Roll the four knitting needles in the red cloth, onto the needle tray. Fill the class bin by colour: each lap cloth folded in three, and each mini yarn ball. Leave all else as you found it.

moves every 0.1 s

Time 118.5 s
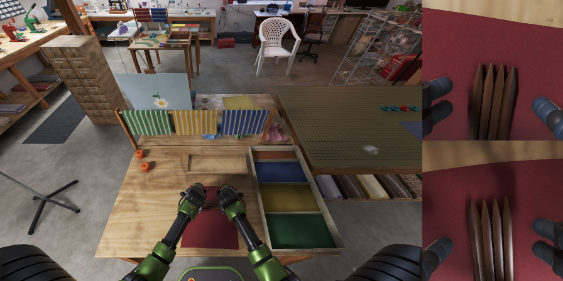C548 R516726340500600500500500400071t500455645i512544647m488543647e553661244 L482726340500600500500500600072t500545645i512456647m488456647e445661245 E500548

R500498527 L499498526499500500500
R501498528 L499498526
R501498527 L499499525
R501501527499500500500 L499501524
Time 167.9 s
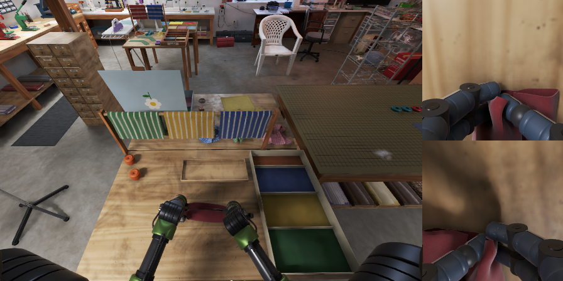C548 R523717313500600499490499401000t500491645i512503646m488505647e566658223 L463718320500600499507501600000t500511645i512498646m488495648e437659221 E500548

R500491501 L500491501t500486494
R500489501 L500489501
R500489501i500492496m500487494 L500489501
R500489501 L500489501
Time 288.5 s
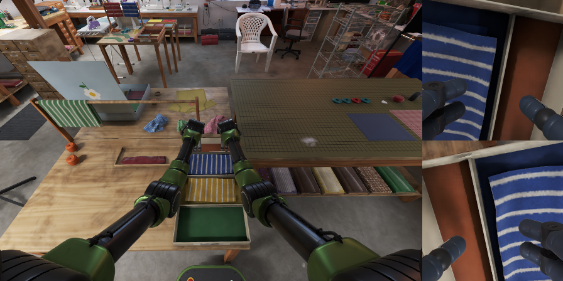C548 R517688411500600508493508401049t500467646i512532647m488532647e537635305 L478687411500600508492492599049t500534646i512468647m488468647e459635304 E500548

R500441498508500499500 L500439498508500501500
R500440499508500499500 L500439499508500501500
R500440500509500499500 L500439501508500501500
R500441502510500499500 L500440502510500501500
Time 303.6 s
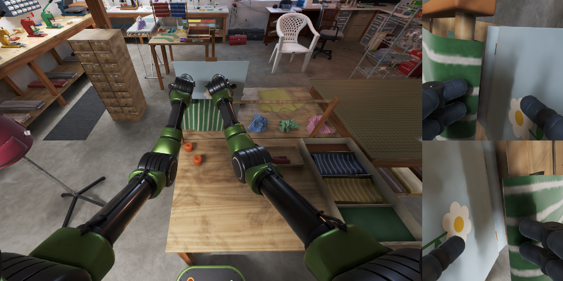C548 R507630448502584555496555416049t500466646i512532646m488531646e530611322 L467630448497584555495445584048t500534646i512469646m488469646e456616320 E500548

R500507494m500503501 L500507494
R500507496 L500508496i500499500
R501507496 L500507497i500501500
R501507496 L500506497i500501500
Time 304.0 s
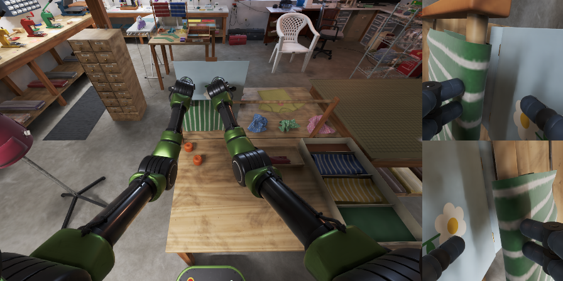C548 R507633447502584554496554416051t500466646i512533646m488534647e530613320 L467633447498584554495446584051t500534646i512466646m488465647e456619319 E500548

R501507497m500499500 L500506498
R501506499 L500506499m500501499
R500506500 L500507500
R500506501 L500507501m500501500
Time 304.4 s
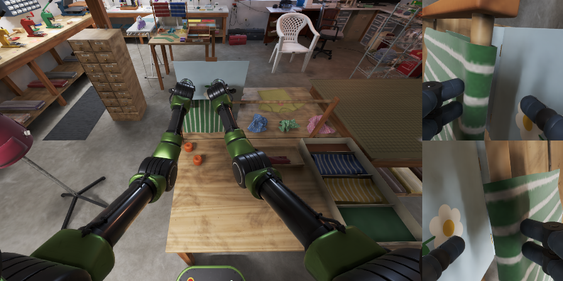C548 R507635447503584555496555416050t500466646i512533646m488534647e530614319 L467635447497584555495445584051t500534646i512467646m488466646e456619318 E500548

R500505502 L500506502
R500504503 L500504504
R501503504 L500503504
R501503505 L500503504
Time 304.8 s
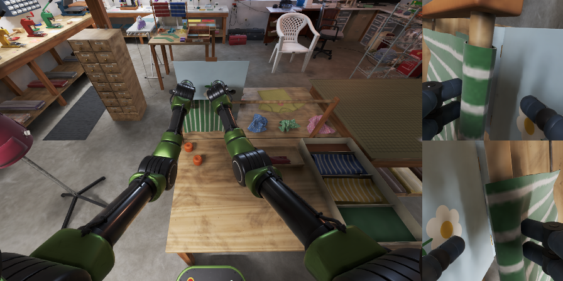C548 R507637448503584554496555416050t500466646i512533646m488534647e530613320 L467637448497584554495446584051t500534646i512467646m488466647e456618319 E500548

R501502505 L500502504
R500502504 L500502504
R500501504 L500502504
R500502503 L500502503
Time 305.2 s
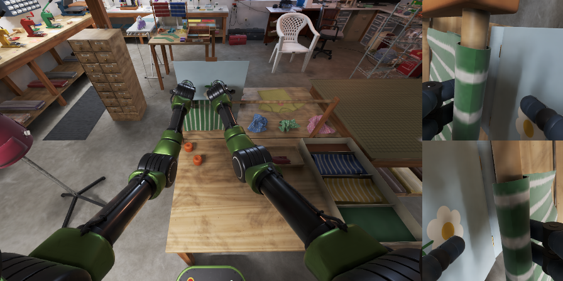C548 R507638450503584554496554416050t500466646i512533646m488534647e530610322 L467638450497584554495446584051t500534646i512467646m488466647e456616320 E500548

R501503500 L500503501
R501504495 L500504496
R501502489 L500503490
R501501485 L500500485
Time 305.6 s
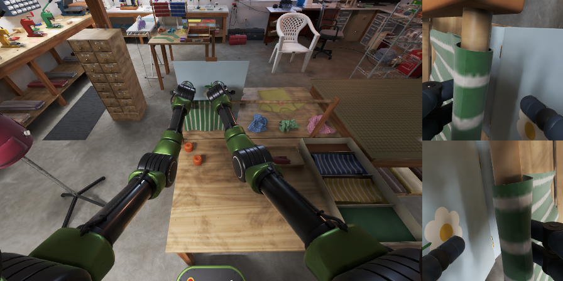C549 R507640450503584554496555416050t500466646i512533646m488534647e530610321 L467640450497584554495445584050t500534646i512467646m488466647e456617319 E500548

R500499487 L501499487
hold
hold
R501500498
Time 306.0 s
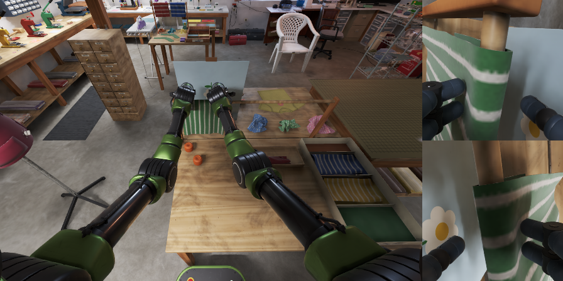C548 R507640448502584555496555416050t500466646i512533646m488534647e530614320 L467640447497584555495445584050t500534646i512467646m488466647e456620318 E500548

hold
hold
hold
hold
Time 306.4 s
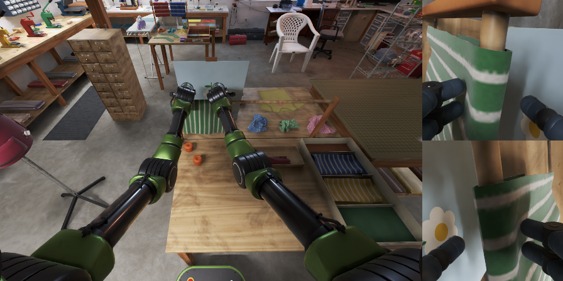C549 R507640447503584554496555416050t500466646i512533646m488534647e530614319 L468640447497584554495445584050t500534646i512467646m488467647e456620318 E500548

hold
hold
hold
hold
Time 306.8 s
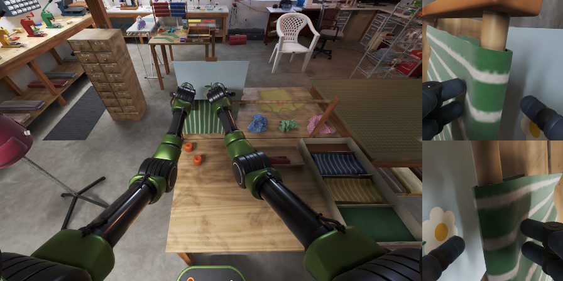C548 R507640447503584554496555416050t500466646i512533646m488534647e530614319 L468640447497584554495445584050t500534646i512467646m488467647e456620318 E500548

hold
Rt500501500i500499500m500498500 L500498497t500499500m500501500
R501497494t500505500i500495500m500494500 L500497494t500495500i500505500m500506500
R500496490 L500496491
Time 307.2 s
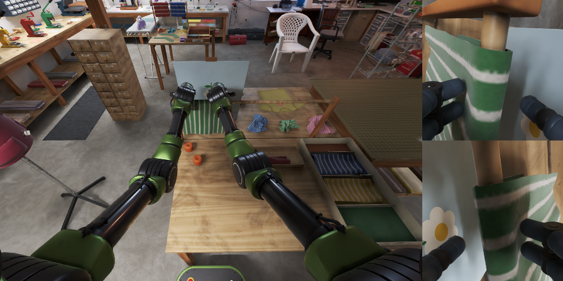C549 R507640447503584555496555416048t500467646i512532646m488532647e530615319 L467640447497584554495445584048t500533646i512468646m488468647e456621317 E500548

R500496489t500505500i500495500m500494500 L501496491t500495500m500506500
R499496492t500506500i500495500m500494500 L501496492t500495500i500505500m500506500
R500497495t500506500i500495500m500494500 Lt500495500i500505500m500506500
R500498497t500506500i500495500m500494500 L501498497t500495500m500506500
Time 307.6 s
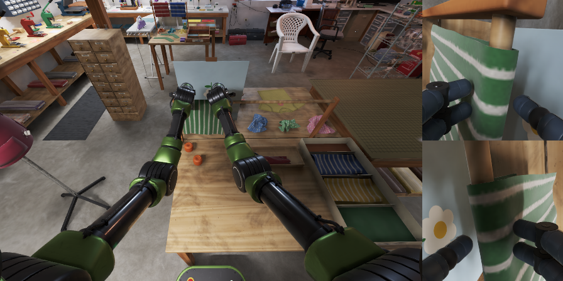C548 R507639445502584555496555416034t500474646i512526646m488525647e530617318 L468639445497584555495445584035t500527646i512474646m488475647e456623316 E500548

Rt500506499i500495500m500494499 Lt500495500i500504500m500506500
Rt500506499i500495500m500494499 Lt500495500i500504500m500506500
Rt500505500i500495500m500494500 Lt500495500i500504500m500506500
Rt500504500i500495500m500495500 Lt500495500i500504500m500506499
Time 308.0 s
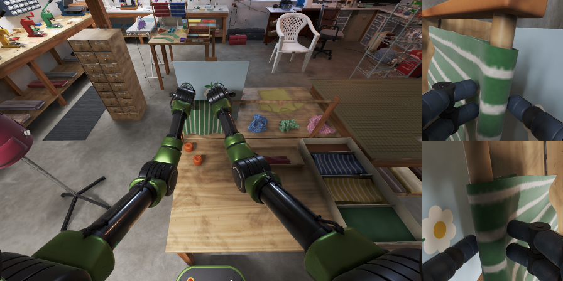C548 R507639445503584554496555416021t500481645i512520646m488518646e530617317 L468639444497584554495445584024t500521646i512478646m488482647e456623316 E500548

Rt500504500i500495500m500495500 Lt500495500i500504500m500506499
Rt500505500i500495500m500494500 Lt500495500i500504500m500506499
Ri500495500 Lt500494500i500504501
Rt500501500i500495500m500493499 Lt500494499i500504500m500507499
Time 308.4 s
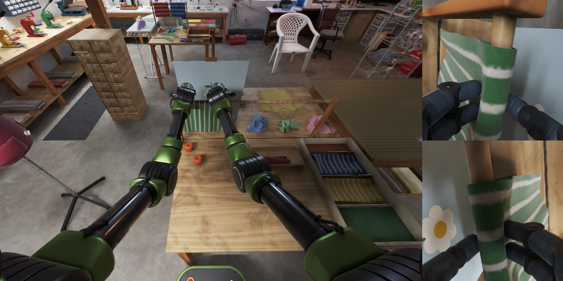C548 R507638445502584555496555416018t500482646i512516647m488517648e530617318 L468639444497584555495445584018t500518646i512482647m488483648e456623316 E500548

Ri500494499m500497498 Lt500498499i500505500m500502499
Rt500501499i500493499 Li500507500
R500498498i500493499 L500498498
R500496497t500503499i500498499 L500496497t500498499i500508499
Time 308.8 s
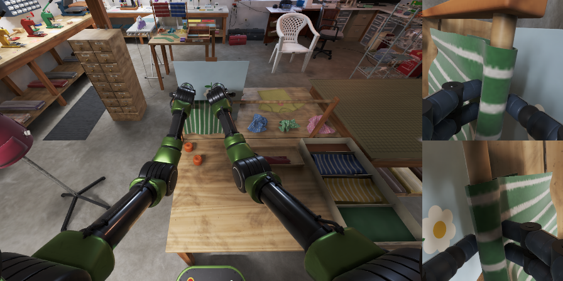C548 R507639445503584554496555416018t500480646i512514648m488516647e530618318 L468639444497584554495445584018t500518646i512484648m488483647e456623316 E500548

R500495497t500507498i500495498m500495499 L500495496t500495499i500505498m500504499
R500493496t500510497i500493497m500493498 L500494496t500491497i500507497m500507498
R500492495 L500493495t500490496i500508496m500508497
R500492494 L501492495
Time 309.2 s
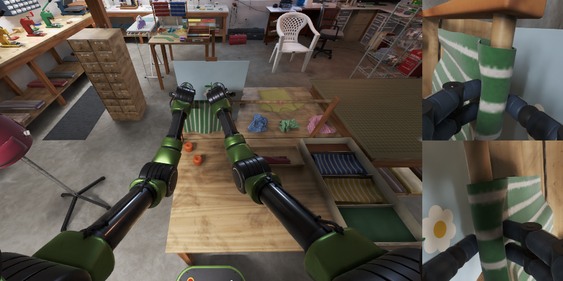C549 R507638443503584554496554416018t500481646i512515648m488517647e530618316 L468638443497584554495446584017t500518646i512484648m488483648e456623315 E500548

R500491494 L501492494t500491497
R500491494 L501491494
R500493495 L501492494
R501497497
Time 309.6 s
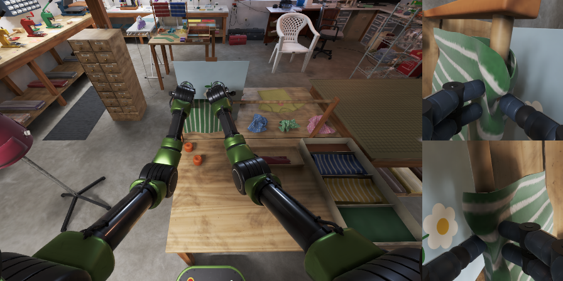C548 R507635443502584555496555416008t500487644i512511646m488513646e530619317 L468635443498584555495445583009t500513644i512487646m488486646e456624315 E500548

R501499499t500504499m500495499 L500499498m500505499
R501499499i500497499 L500500499
R501498498 L500499498i500502500m500502500
Rt500502499m500496499 L500498498
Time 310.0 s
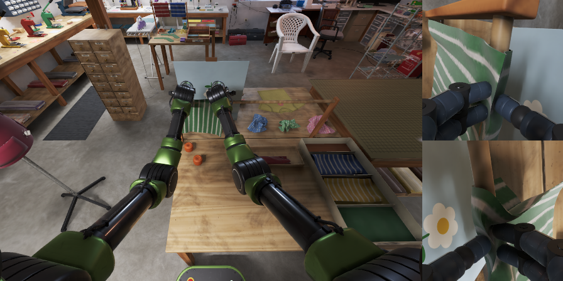C548 R507635443502584555496555416002t500490644i512508645m488510646e530619317 L468635442498584554495445584003t500510644i512491645m488490645e456624315 E500548

R501498498 L500498498t500498500i500502500
R501498497 L500497498i500503499m500502499
R500497497i500498500
L500497497t500498499m500503499
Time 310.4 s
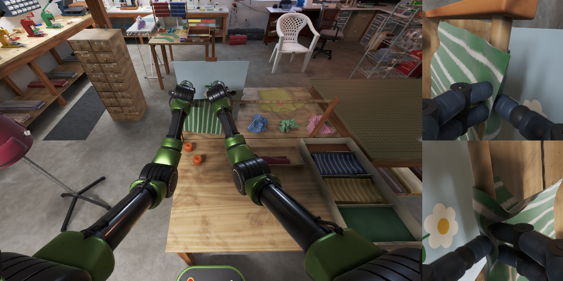C548 R507634442503584555496555416000t500491643i512507645m488509646e530619316 L468634442497584555495445584001t500509644i512492645m488491645e456624315 E500548

R500497497
L500497497m500502500
R500497497 L500497497t500498499
R500496497i500499499 L500497496
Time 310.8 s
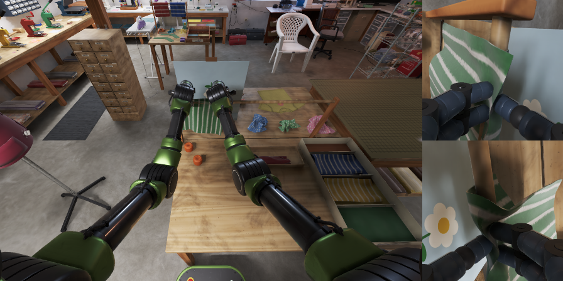C548 R507634442503584554496555416000t500491643i512506645m488508645e530619316 L468634441497584555495445584000t500509644i512492645m488492645e456624315 E500548

hold
hold
Rt500501500i500499500
hold
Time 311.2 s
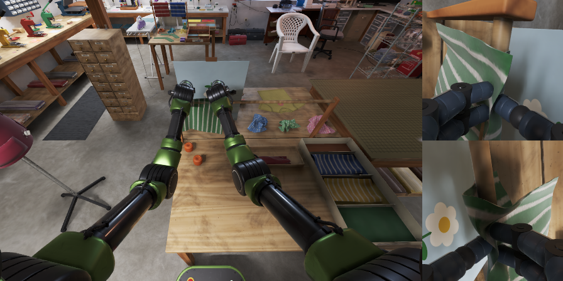C548 R507633441502584555496555416000t500491643i512506645m488508645e530619316 L468634441497584554495445584000t500509643i512492645m488492645e456624315 E500548

hold
Rt500501500m500498500
hold
R500499499t500502500
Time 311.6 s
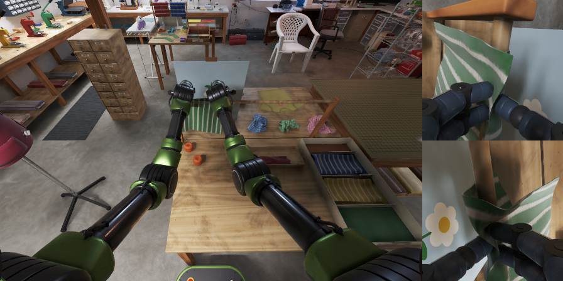C548 R507633441503584554496555416000t500491643i512506645m488507645e530619316 L468634441497584554495445584000t500509643i512492645m488492645e456624314 E500548

Ri500498499m500498499
hold
Rt500502499
hold
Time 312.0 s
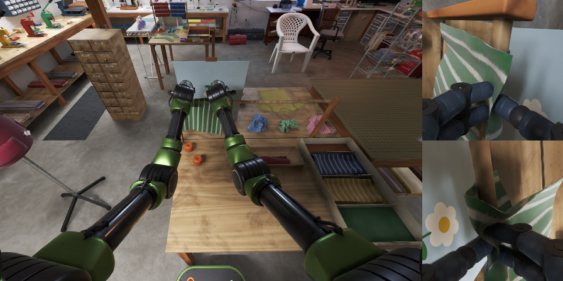C548 R507633442503584554496555416000t500492644i512506645m488507645e530619316 L468634441497584554495445584000t500509643i512492645m488492645e456624315 E500548

R501499499
hold
hold
hold
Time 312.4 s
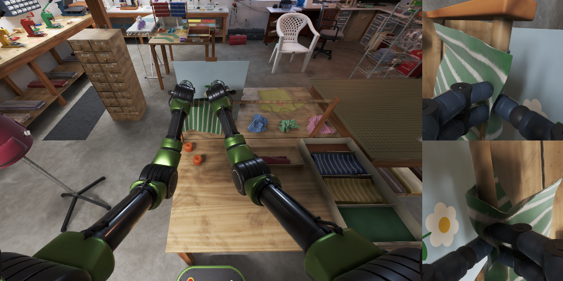C548 R507633442503584554496555416000t500492643i512506645m488507645e530619316 L468634441497584554495445584000t500509643i512492645m488492645e456624315 E500548

hold
hold
R500496496 L501496497
R500493494499500500500 L501492495499500500500
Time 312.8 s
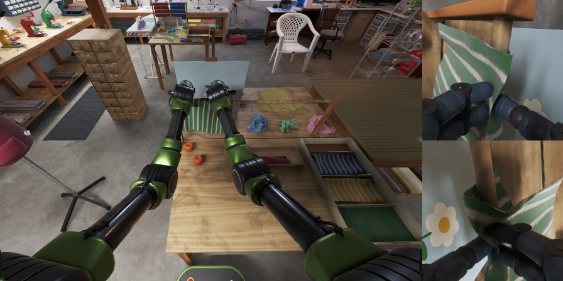C548 R507633442503584554496555416000t500492643i512506645m488507645e530619316 L468633441497584554495445584000t500509643i512492645m488492645e456624314 E500548

R501488491498500500500 L501488492
R502485489497500500500 L501484489498500500500
R502482487 L501483487497500500500
R502482487497500500500 L501482487497500500500
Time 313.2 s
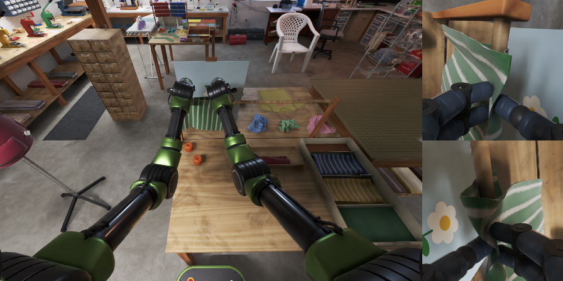C548 R507629439502585552496553415000t500492643i512506645m488506645e530620316 L468629438498585553495447585000t500509643i512492645m488492645e457624314 E500548

R501485489 L501484489497500500500
R501488491498500500500 L500487492
R501493494 L500491495
hold
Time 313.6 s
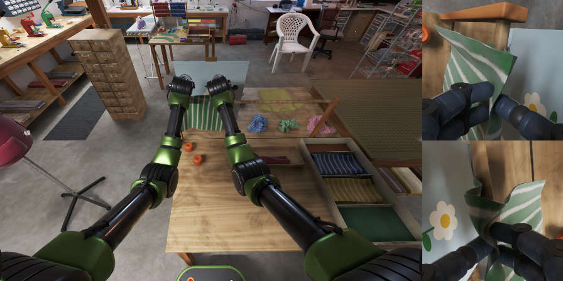C548 R507625436502586551496551414000t500492643i512506645m488506645e530620316 L468625435498586550495449586000t500509643i512492645m488492645e457624315 E500548

R501498498
hold
hold
hold
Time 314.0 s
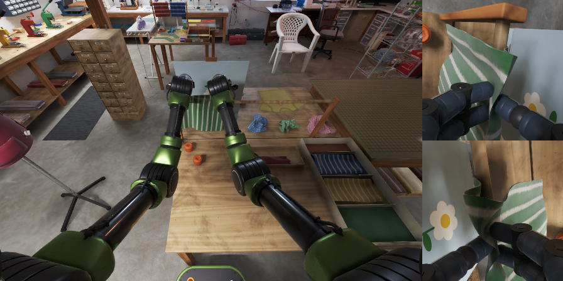C548 R507625436502586550496550414000t500492643i512506645m488506645e530620316 L468625435498586550495450586000t500509643i512492645m488492645e457623315 E500548

hold
hold
hold
hold
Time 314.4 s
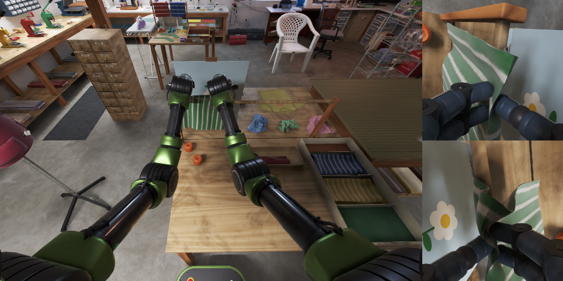C548 R507625436502586550496550414000t500492643i512506645m488506645e530619316 L468625435498586550495450586000t500509643i512492645m488492645e457623315 E500548

hold
hold
hold
hold
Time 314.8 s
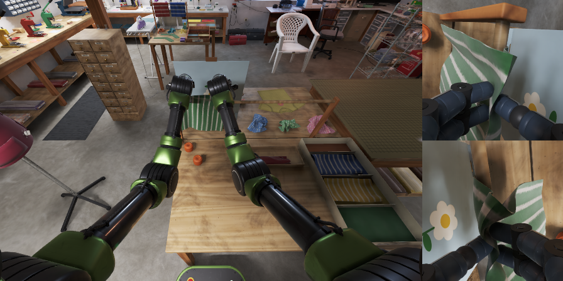C548 R507625436502586550496550414000t500492643i512506645m488506645e530619316 L468625435498586550495450586000t500509643i512492645m488492645e457623315 E500548

hold
hold
hold
hold
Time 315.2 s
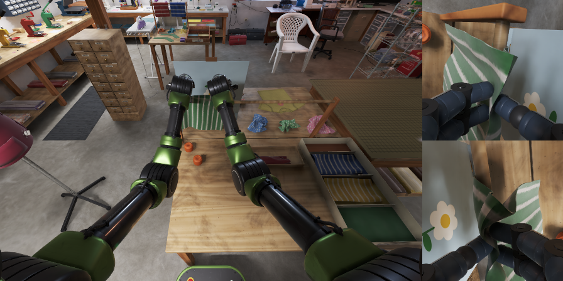C548 R507625436502586550496550414000t500492643i512506645m488506645e530619316 L468625435498586550495450586000t500509643i512492645m488492645e457623315 E500548

hold
hold
hold
hold
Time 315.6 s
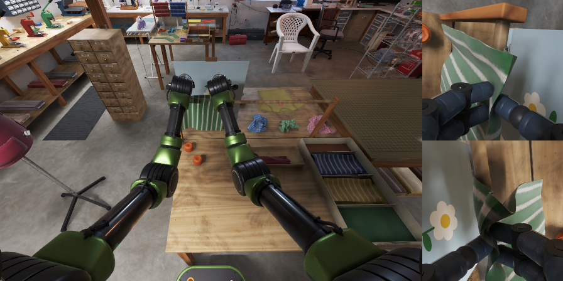C548 R507625436502586550496550414000t500492643i512506645m488506645e530619316 L468625435498586550495450586000t500509643i512492645m488492645e457623315 E500548

R501499493499500500500 L501499493499500500500
R501499488498500500500 L502499488498500500500
R502498480497500500500 L503499480497499500500
R503497474497500501500 L503499475496499500500
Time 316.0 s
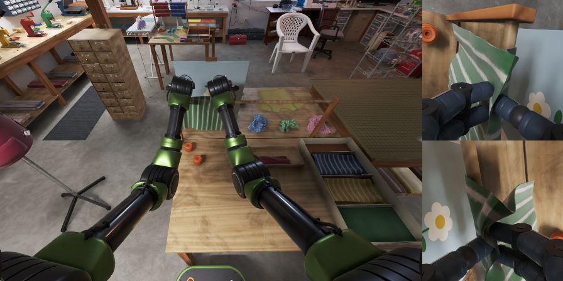C549 R508625432502588548496548413000t500492643i512506645m488506645e530621315 L469625431497588548494452587000t500509643i512492645m488492645e457625314 E500548

R503497470496501501500 L503498471496499500500
R504498469495501500500 L503497470496499500500
R504498469495501500500 L503498469495500500500
R504499469495501500500 L503499469495500500500
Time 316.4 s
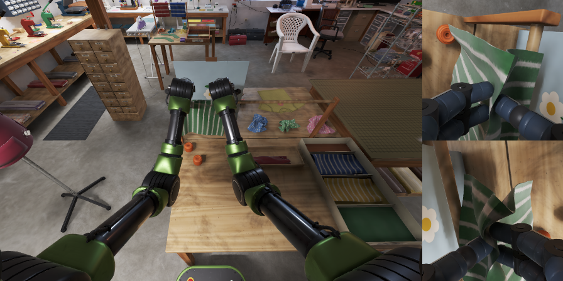C548 R509624422502590544495544410000t500492643i512506645m488506645e530626311 L470624422497590544494456589000t500509643i512492645m488492645e458629311 E500548

R504499470495501500500 L504500469495500500500
R504500469495500500500 L504500468495499500500
R504500466495500500500 L505500465495499500500
R505502462495500500500 L505501461495499499500
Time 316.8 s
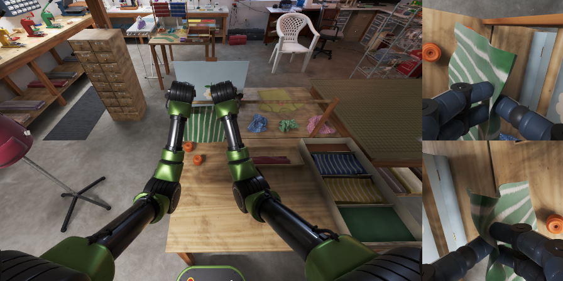C548 R510625411502592539494539408000t500492643i512506645m488506645e531631307 L471625411497592539493461592000t500509643i512492645m488492645e459633307 E500548

R505503459495501500500 L505502458495499499500
R505504457495501500500 L504504457495500500500
R505505456495501500500 L504505457495500500500
R505505456495500501500 L504505457495500500500
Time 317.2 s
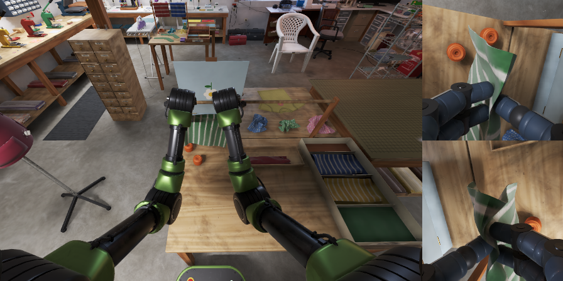C548 R512626397502594534493534406000t500492643i512506645m488506645e532637301 L473626397498594534492465594000t500509643i512492645m488492645e459638301 E500548

R505506457495500501500 L505506456495499500500
R505506457495500500500 L506506456495499500500
R505506457495501500500 L506506456495500500500
R505505456495501500500 L505505457495500499500
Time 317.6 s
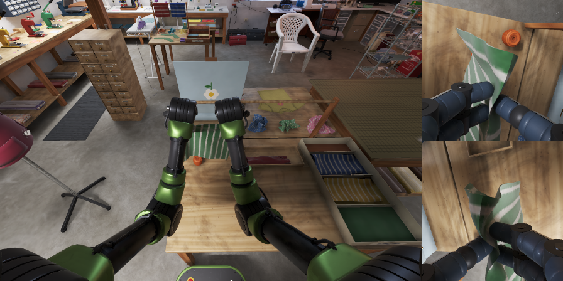C548 R514629383502596529493530405000t500492643i512506645m488506645e533642295 L474628382498595530492470595000t500509643i512492645m488492645e460643294 E500548

R505505456495500500500 L505506457495500499500
R505506456494500500500 L505505457495499499500
R505506456494500500500 L505505456494499500500
R505506456494500500500 L505505456494500500500
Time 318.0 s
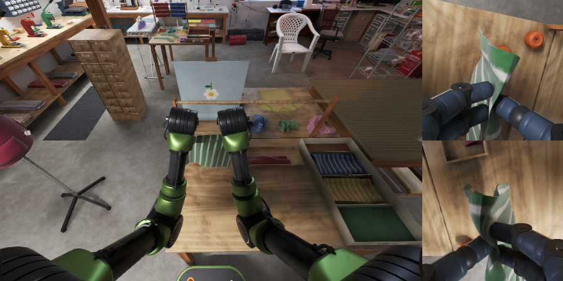C548 R515631368502597524493524403000t500492643i512506645m488506645e534647288 L476630368498597524491476597000t500509643i512492645m488492645e460648288 E500548

R505505456495500500500 L504505456495500500500
R505505457495501500500 L504505458495500500500
R504504463496501500500 L504504463496500500500
R504504471496501500500 L503503471496500500500
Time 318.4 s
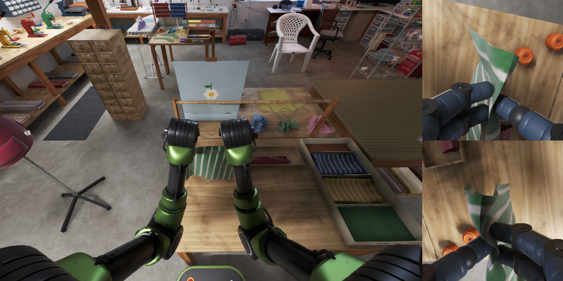C548 R517632355502598519492519402000t500492643i512506645m488506645e536651282 L478632355499598519491481598000t500509643i512492645m488492645e460651281 E500548

R502502482 L502502482
hold
L500500497
hold
